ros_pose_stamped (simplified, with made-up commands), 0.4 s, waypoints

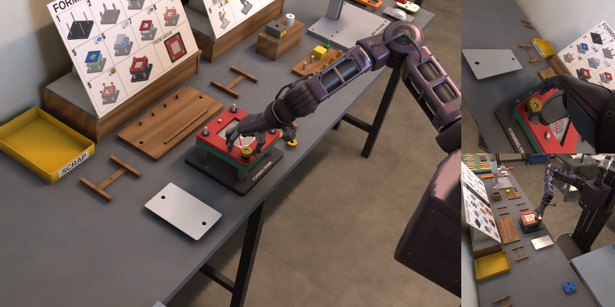R 536 -30 119, 0 0 -100, 93 38 0, 46, tips 14 22 105, 22 80 106, 7 80 105, -8 35 47, -18 35 43. Base. Camera 71 887 1080, 35 -63 -69, -81 -57 11
pose: {position: {x: 0.5364, y: -0.0305, z: 0.1189}, orientation: {x: 0.558, y: 0.830, z: -0.001, w: 0.001}}
gripper: {position: 0.0457}
thumb: {thumb_x: 0.0136, thumb_y: 0.0215, thumb_z: 0.1047}
index: {index_x: 0.0220, index_y: 0.0797, index_z: 0.1055}
middle: {middle_x: 0.0071, middle_y: 0.0800, middle_z: 0.1051}
ring: {ring_x: -0.0085, ring_y: 0.0355, ring_z: 0.0471}
little: {little_x: -0.0177, little_y: 0.0349, little_z: 0.0429}
base: {forward: 0.0000, left: 0.0000, turn_left: 0.000}

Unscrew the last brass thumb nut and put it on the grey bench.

pose: {position: {x: 0.5365, y: -0.0304, z: 0.1190}, orientation: {x: 0.558, y: 0.830, z: 0.000, w: 0.001}}
gripper: {position: 0.0303}
thumb: {thumb_x: 0.0130, thumb_y: 0.0181, thumb_z: 0.1047}
index: {index_x: 0.0199, index_y: 0.0600, index_z: 0.1056}
middle: {middle_x: 0.0056, middle_y: 0.0594, middle_z: 0.1052}
ring: {ring_x: -0.0085, ring_y: 0.0337, ring_z: 0.0558}
little: {little_x: -0.0178, little_y: 0.0331, little_z: 0.0497}
base: {forward: 0.0001, left: 0.0001, turn_left: 0.001}
